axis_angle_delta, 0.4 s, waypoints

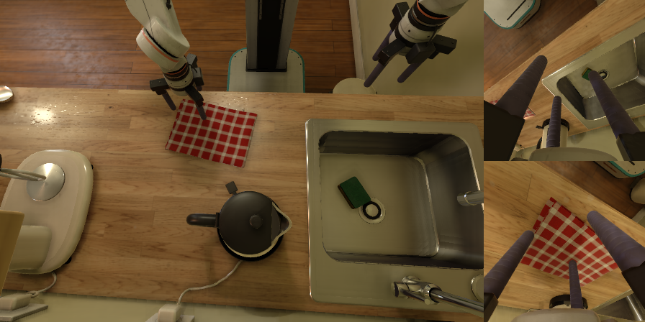R 597 -242 962, 0 -1 -100, -96 29 0, 98. L 568 256 1083, 0 0 -100, 34 94 0, 78. Camera 963 -43 1601, -29 -6 -96, -5 100 -5

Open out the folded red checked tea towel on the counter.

right position: 0.2 -1.0 -3.5; rotation: 0.00 0.04 -1.00 7.9
left position: 0.0 0.0 0.0
